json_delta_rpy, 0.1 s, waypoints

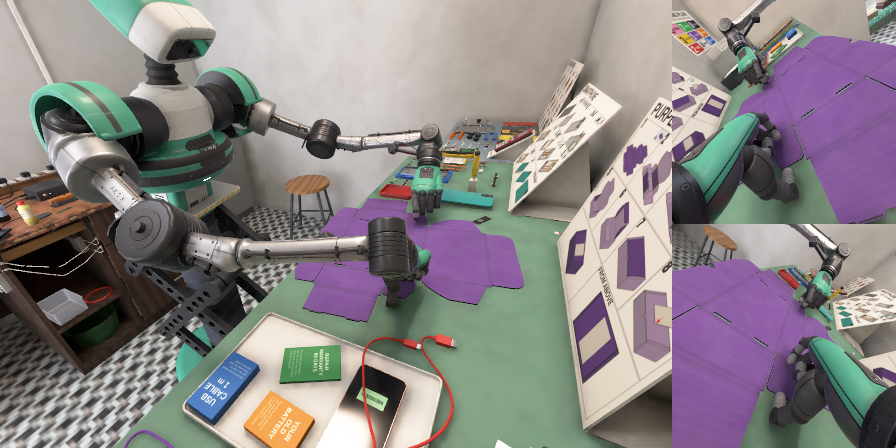R 618 -128 0, 1 13 -99, 3 99 13, 29, tips 15 16 107, 16 78 107, 6 43 74, -10 40 66, -21 39 60. L 619 160 0, 0 -13 -99, -4 99 -13, 29, tips 16 -16 107, 16 -78 107, 6 -43 74, -10 -40 66, -22 -39 60. Base. Camera 696 -570 395, -35 80 -49, 93 36 -8

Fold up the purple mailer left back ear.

{"right": {"position": {"x": 0.3, "y": 0.7, "z": -2.3}, "rotation": {"roll": -0.3, "pitch": 0.1, "yaw": -0.6}, "grip": 0.30, "thumb": {"thumb_x": 0.7, "thumb_y": 0.3, "thumb_z": -0.3}, "index": {"index_x": 0.0, "index_y": 0.1, "index_z": 0.0}, "middle": {"middle_x": 0.0, "middle_y": 0.0, "middle_z": 0.4}, "ring": {"ring_x": 0.0, "ring_y": 0.0, "ring_z": 0.4}, "little": {"little_x": 0.2, "little_y": -0.2, "little_z": -0.4}}, "left": {"position": {"x": 0.4, "y": 0.2, "z": -1.9}, "rotation": {"roll": -0.1, "pitch": 0.1, "yaw": 0.0}, "grip": 0.31, "thumb": {"thumb_x": 0.4, "thumb_y": 0.8, "thumb_z": -0.4}, "index": {"index_x": -0.1, "index_y": 0.7, "index_z": 0.5}, "middle": {"middle_x": -0.1, "middle_y": 0.3, "middle_z": 0.5}, "ring": {"ring_x": 0.0, "ring_y": -0.1, "ring_z": -0.1}, "little": {"little_x": 0.9, "little_y": 0.7, "little_z": 0.6}}, "base": {"forward": -0.1, "left": 0.1, "turn_left": 0.0}}
